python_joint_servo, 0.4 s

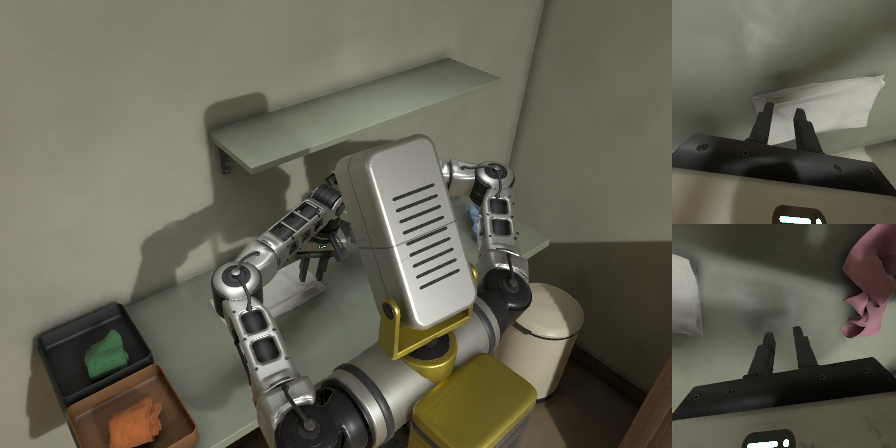R joints 108 51 -101 98 -87 93 24, 479 -269 77, 11 -11 -99, 37 -92 15, 26. L joints 98 -10 -88 67 88 -101 53, 446 -92 66, 12 16 -98, 38 91 19, 29. Torso joints 223. Base. Camera -303 468 917, 61 -52 -60, -65 -76 0
right.servo_j([1.893, 0.885, -1.755, 1.711, -1.518, 1.616, 0.421])
right.gripper.move(0.026)
left.servo_j([1.713, -0.174, -1.530, 1.161, 1.537, -1.766, 0.924])
left.gripper.move(0.029)
torso.move(0.223)
base.move(0.000, 0.000, 0.000)

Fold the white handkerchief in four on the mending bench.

right.servo_j([1.849, 0.850, -1.738, 1.500, -1.444, 1.616, 0.471])
right.gripper.move(0.029)
left.servo_j([1.678, -0.271, -1.490, 0.945, 1.559, -1.748, 1.060])
